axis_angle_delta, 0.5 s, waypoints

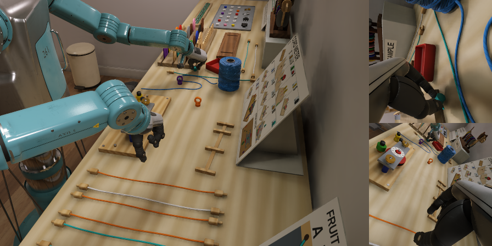R 389 -340 152, 0 0 -100, 62 79 0, 25, tips 15 19 124, 15 75 125, 7 43 74. L 647 340 25, -6 56 -83, -100 -10 0, 0, tips 15 -36 124, 16 -59 125, 6 -44 74. Base. Camera 376 -909 643, 14 79 -59, 98 -18 -1

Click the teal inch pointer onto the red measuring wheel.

right position: 0.0 0.0 0.0; gripper: 2.5; thumb: 0.0 0.0 0.0; index: 0.0 -0.1 0.0; middle: 0.0 0.0 0.0
left position: -0.6 0.0 -0.1; rotation: 0.15 -0.96 -0.22 0.1; gripper: 0.1; thumb: 0.0 0.0 0.0; index: 0.0 0.0 0.0; middle: 0.0 0.0 0.0
base: 0.0 0.0 0.0
